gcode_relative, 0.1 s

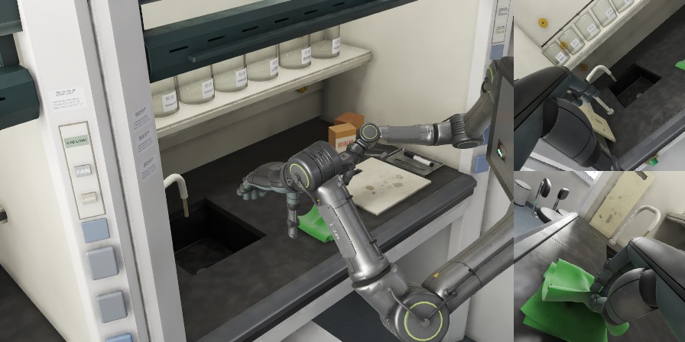R 532 -428 77, 27 26 -93, 67 64 38, 1, tips 18 49 145, 25 66 148, 5 69 148, -15 66 145, -33 68 130. L 686 203 426, 15 -20 -97, -55 80 -25, 114, tips 18 13 147, 25 -124 148, 5 -125 149, -15 -125 145, -33 -123 122. Camera 621 1296 1117, 8 -88 -47, -100 -7 -5

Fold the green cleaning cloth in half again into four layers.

T1 G91 G1 X-2.0 Y-2.0 Z-6.7 A0.0 B0.0 C0.0 S0.4
